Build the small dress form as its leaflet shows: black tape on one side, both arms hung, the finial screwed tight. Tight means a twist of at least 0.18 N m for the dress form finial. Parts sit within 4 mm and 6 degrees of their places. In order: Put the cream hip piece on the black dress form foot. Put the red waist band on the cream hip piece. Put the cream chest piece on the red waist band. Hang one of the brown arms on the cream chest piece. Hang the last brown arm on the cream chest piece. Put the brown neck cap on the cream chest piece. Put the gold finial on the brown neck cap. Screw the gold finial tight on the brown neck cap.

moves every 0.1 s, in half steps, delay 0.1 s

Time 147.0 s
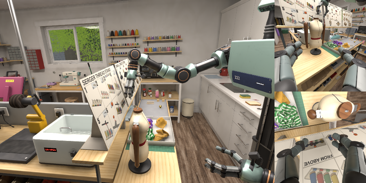C517 R487568462485596475485473405065t500458645i512540646m488540647e568544483 L575606373428500569569500572099t500559646i512442647m488442647e691576331

R526572573497486500500
R529576570499488498500
R534576567500490497500
R535576566502494496500
R537574565505496496500
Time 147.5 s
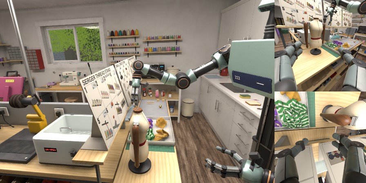C517 R493587482488595471497470404065t500458645i512540646m488540647e575558498 L575606373428500569569500572099t500559646i512442647m488442647e691576331

R540576565505496496500
R540572562504498495500
R543572565505498494500
R544566567506500495500
R548566569506500495500
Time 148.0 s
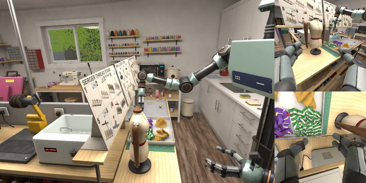C517 R503608499493596475499474403065t500458645i512540646m488540647e585568509 L575606373428500569569500572099t500559646i512442647m488442647e691577331

R548560569508500497500
R549558571509502496500
R550554572509502496500
R553552576509502496500
R554548577512500496500
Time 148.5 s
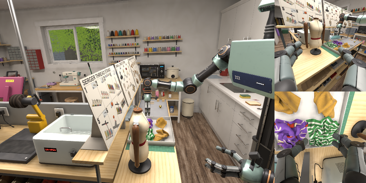C517 R516625519497598482497482402065t500458645i512540646m488540647e597573521 L575606373428500569569500572099t500559646i512442647m488442647e691577331

R554542577512500496500
R555536576512500496500
R552530571510500497500
R542522558509500499500
R531512542507500500500
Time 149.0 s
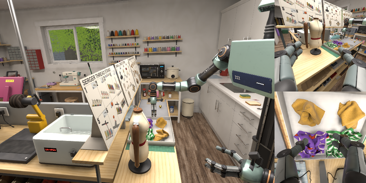C517 R530637540501600492497492400065t500458645i512540646m488540647e608574532 L575606373428500569569500572099t500559646i512442647m488442647e691577331

R515504521
R506500505
R502498499502500499500
hold
hold
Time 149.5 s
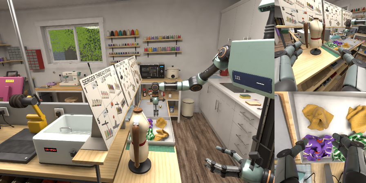C517 R534639546501600496497496400065t500458645i512540646m488540647e612573535 L575606373428500569569500572099t500559646i512442647m488442647e691577331

hold
hold
R502498496
hold
hold
hold
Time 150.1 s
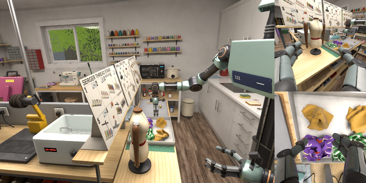C517 R534639546501600496497496400065t500458645i512540646m488540647e612574534 L575606373428500569569500572099t500559646i512442647m488442647e691577331

B500496499
B499487497
B498475494
B497463491
B496453488
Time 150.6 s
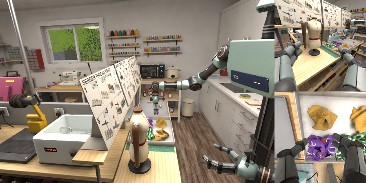C517 R535638553501600497495497400065t500458645i512540646m488540647e612574540 L574606380429500570570500571099t500559646i512442647m488442647e690577336

B495444486
B494441485
B494438484
B494437484
B495439485
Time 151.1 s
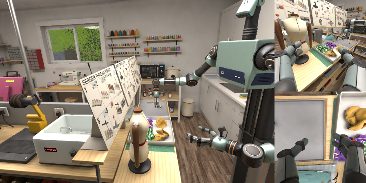C517 R542639594501600496490496401065t500458645i512540646m488540647e618574573 L571606419433500574574500567099t500559646i512442647m488442647e685577365

R502498499 B495446486
B496451487
B497462490
B498472493
B498484496
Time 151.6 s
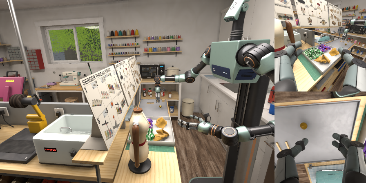C517 R550640627501600495485495401065t500458645i512540646m488540647e625574604 L570606451436501577577501564099t500559646i512442647m488442647e681577393

hold
hold
hold
hold
hold
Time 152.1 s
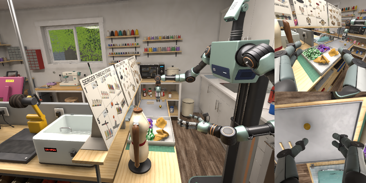C517 R551639628501600496485496401065t500458645i512540646m488540647e626574609 L570606452437500577577500563099t500559646i512442647m488442647e681577397

hold
hold
hold
hold
hold
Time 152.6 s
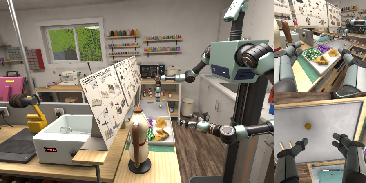C517 R551639629501600496485496401065t500458645i512540646m488540647e626574609 L570606453437500577577500563099t500559646i512442647m488442647e681577397

R513510515503496500500
R525526534503494500500
R534538547504492502500
R538540549504490502500
R530540538504492502500
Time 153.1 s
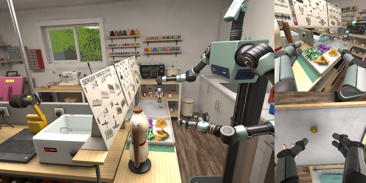C517 R556646637501600498490498401065t500458645i512540646m488540647e628573611 L570606453437500577577500563099t500559646i512442647m488442647e681577397

R517532520503496500500
R508520507
hold
hold
hold
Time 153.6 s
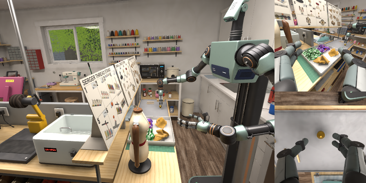C517 R559652641500600499493499400065t500458645i512540646m488540647e629573611 L570606453437500577577500563099t500559646i512442647m488442647e681577397

hold
hold
hold
hold
R500522497501498502500t500505500i500495500m500495500
R498546497
